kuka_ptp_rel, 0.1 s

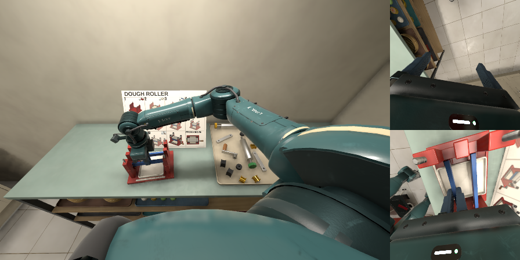R joints 80 17 -97 85 -98 80 2, 471 -32 89, 0 -1 -100, 93 -38 0, 8. L joints 96 102 -83 129 -83 100 -123, 275 419 253, 0 0 -100, -50 87 0, 110. Torso joints 450. Base. Head -31 43. Camera 100 -43 563, 62 -38 -69, -52 -86 0

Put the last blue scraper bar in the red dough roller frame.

R: PTP_REL {A1 -0.24, A2 -0.09, A3 -0.13, A4 -0.19, A5 -0.19, A6 -0.23, A7 -0.04}
R: GRIP(0.0)
